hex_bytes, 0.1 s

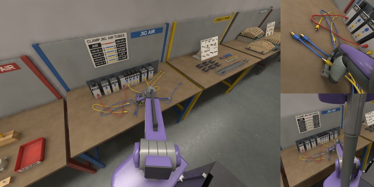R 1 840 621, 10 99 -10, -97 12 22, 0, tips 18 35 105, 19 57 104, 7 32 72, -8 28 67, -17 30 58. Base. Camera 838, 0 73 68, 100 0 0

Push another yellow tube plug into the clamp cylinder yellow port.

8087F1781800800800FFF800800800800800800800800800800800800800800800800800800
